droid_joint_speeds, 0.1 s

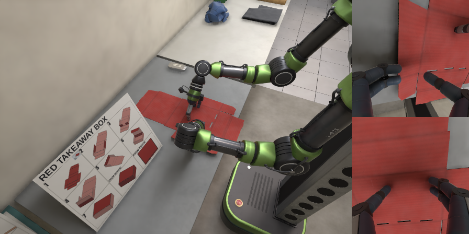R joints -19 17 78 37 -80 109, 545 10 19, 1 -1 -100, -2 -100 1, 79, tips 0 -50 145, 12 45 146, -12 48 146. L joints 13 1 97 56 -106 88, 456 184 38, 0 -26 -97, -3 -97 26, 40, tips 0 33 129, 12 -24 128, -12 -24 128. Torso joints 636. Base. Camera 304 713 847, 28 -58 -76, -90 -43 0

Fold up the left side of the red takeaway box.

[0.00, 0.00, 0.00, 0.00, 0.00, 0.00, 0.35, 0.000, 0.000, 0.000, 0.000, 0.011, 0.004, 0.000, 0.000, 0.000, -0.04, -0.01, -0.16, -0.03, 0.13, -0.12, 0.63, 0.000, 0.000, 0.000, 0.000, 0.000, 0.000, 0.000, 0.000, 0.000, 0.001, 0.000, 0.000, 0.00]
